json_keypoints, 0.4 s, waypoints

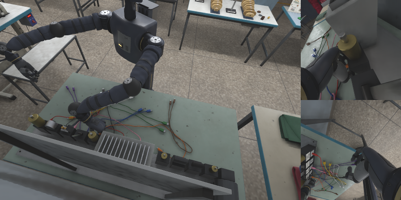R 656 -243 154, -24 91 -34, 9 -33 -94, 10, tips 18 29 107, 18 65 108, 6 43 74, -10 41 66, -22 40 59. L 619 287 29, 20 11 -97, 51 -86 0, 1, tips 16 -35 105, 18 -57 108, 6 -46 63, -10 -43 55, -22 -42 50. Base. Camera 683 678 862, -46 -34 -82, -65 76 5
{"right": {"points": [683.9, -352.7, 194.9, 654.2, -238.5, 168.4, 656.9, -248.5, 139.8], "thumb": [17.7, 28.6, 106.6], "index": [17.9, 65.0, 107.9], "middle": [6.0, 43.2, 74.2], "ring": [-10.1, 40.5, 65.8], "little": [-21.7, 39.6, 59.4]}, "left": {"points": [595.5, 273.6, 145.7, 624.2, 278.5, 28.8, 613.6, 296.3, 28.8], "thumb": [16.3, -35.4, 105.4], "index": [18.5, -56.6, 108.0], "middle": [6.4, -45.6, 62.9], "ring": [-9.8, -42.9, 55.4], "little": [-22.0, -41.8, 50.4]}, "base": [0.0, 0.0, 0.000]}

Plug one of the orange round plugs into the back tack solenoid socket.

{"right": {"points": [684.1, -352.4, 194.7, 654.8, -238.1, 168.0, 657.6, -248.2, 139.3], "thumb": [17.4, 28.3, 106.1], "index": [17.9, 65.6, 107.9], "middle": [5.9, 43.5, 73.9], "ring": [-10.0, 40.5, 65.9], "little": [-21.6, 39.6, 59.5]}, "left": {"points": [590.7, 270.3, 145.3, 619.2, 275.9, 28.4, 609.1, 293.2, 28.5], "thumb": [23.1, -52.4, 96.4], "index": [22.5, -39.0, 95.6], "middle": [6.4, -45.6, 63.0], "ring": [-10.2, -43.4, 55.7], "little": [-21.3, -40.9, 51.4]}, "base": [0.0, 0.0, 0.001]}
